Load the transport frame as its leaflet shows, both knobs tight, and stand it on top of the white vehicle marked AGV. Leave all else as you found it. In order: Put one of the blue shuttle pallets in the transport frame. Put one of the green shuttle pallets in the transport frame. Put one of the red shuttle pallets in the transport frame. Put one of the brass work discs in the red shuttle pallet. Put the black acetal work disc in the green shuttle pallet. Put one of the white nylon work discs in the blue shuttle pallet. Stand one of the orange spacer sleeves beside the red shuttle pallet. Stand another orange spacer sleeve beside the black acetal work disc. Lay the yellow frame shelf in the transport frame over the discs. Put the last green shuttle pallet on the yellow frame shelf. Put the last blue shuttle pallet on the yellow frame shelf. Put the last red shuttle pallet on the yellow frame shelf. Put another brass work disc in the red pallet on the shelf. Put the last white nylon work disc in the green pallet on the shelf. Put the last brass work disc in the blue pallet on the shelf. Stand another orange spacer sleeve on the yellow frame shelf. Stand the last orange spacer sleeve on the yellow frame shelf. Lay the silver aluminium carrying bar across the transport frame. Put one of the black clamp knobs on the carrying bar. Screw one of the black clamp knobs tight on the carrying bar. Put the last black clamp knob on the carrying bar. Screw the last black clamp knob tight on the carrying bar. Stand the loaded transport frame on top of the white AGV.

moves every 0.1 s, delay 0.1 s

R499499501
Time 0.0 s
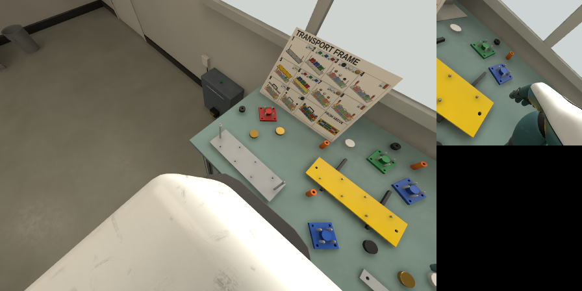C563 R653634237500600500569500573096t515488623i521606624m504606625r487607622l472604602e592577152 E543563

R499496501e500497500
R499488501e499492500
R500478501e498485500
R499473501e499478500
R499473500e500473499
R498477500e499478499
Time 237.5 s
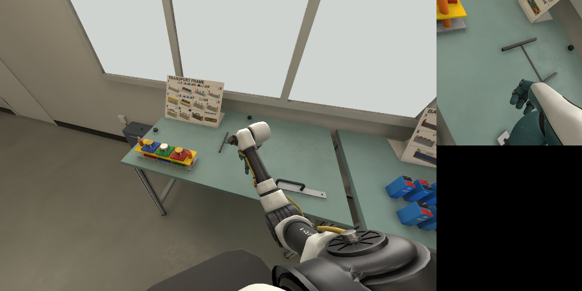C545 R539656370504592462489538592088t524479620i523580605m505584611r487579606l465604599e559624290 E478545

R560504481490514500500l500502499
R561505481490514500500
R560505481491514500500l500501500
R559504481491514501500l500501500
R550503483492512501500l500501500
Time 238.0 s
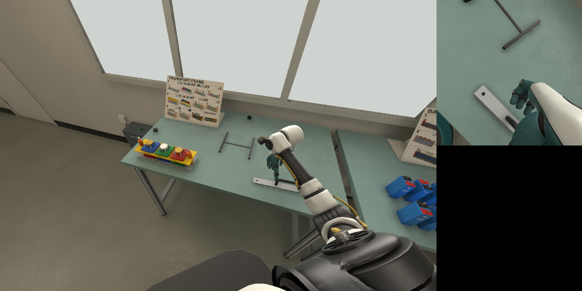C545 R570660360493584447511554584088t516480620i523580605m505584611r487579606l465606598e588611285 E478545

R540502486494509500500l500502500
R524501491496506500500l500502499
R511499496l500502499
Rl499503498
Rl500502499
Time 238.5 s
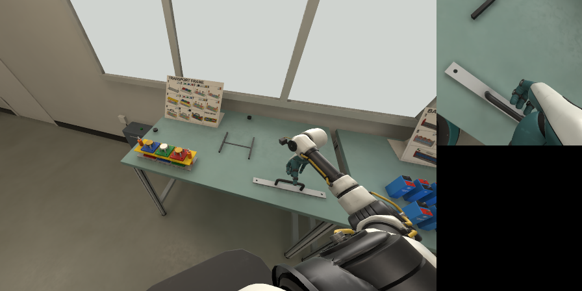C545 R584661355485580441520560577088t516480620i523580605m505584611r487579606l464609597e597604284 E478545

Rl500502499
hold
Rl500501499
R499504500l499501499
R499513500
R499521500
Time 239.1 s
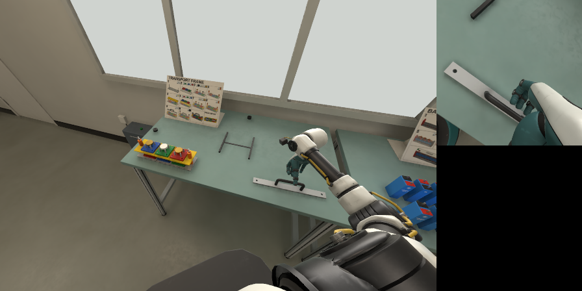C545 R584662355485580441520560577088t516480620i523580605m505584611r487579606l464612595e595606284 E478545

R499525500
R498523495
R496516486
R494508479501500500500
R494502477
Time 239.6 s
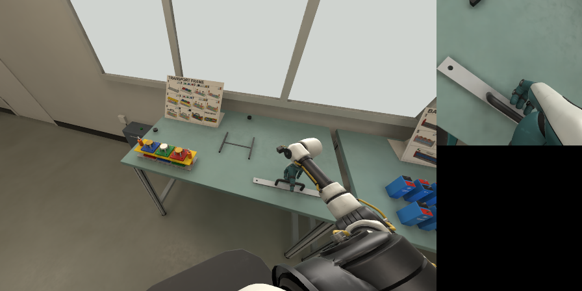C545 R584673352485580441520560577088t516480620i523580605m505584611r487579606l463613595e594610279 E478545

R495499481
R497498490
hold
hold
hold
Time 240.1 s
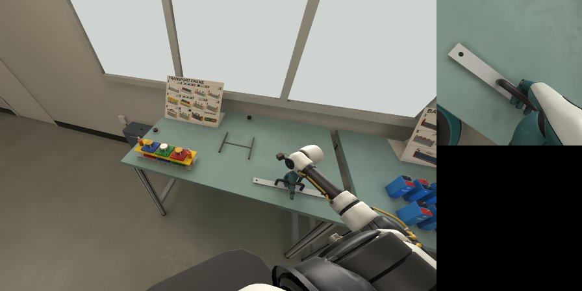C545 R582674346485580442520560578088t516480620i523580605m505584611r487579606l463613595e597608276 E478545

hold
hold
R499493499
R499488500
R497482501
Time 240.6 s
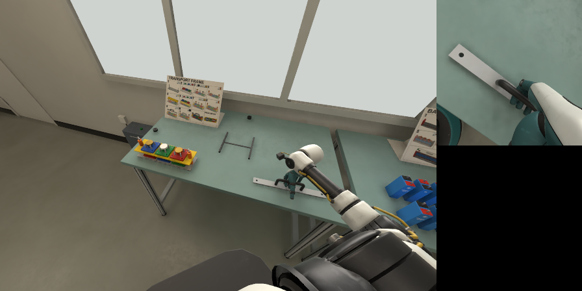C545 R582672346485580442520560578088t516480620i523580605m505584611r487579606l463613595e599606276 E478545

R493478503500501500500
R483478510500504500500
R472480516500506500500
R463483522500508500500
R459483524500509499500
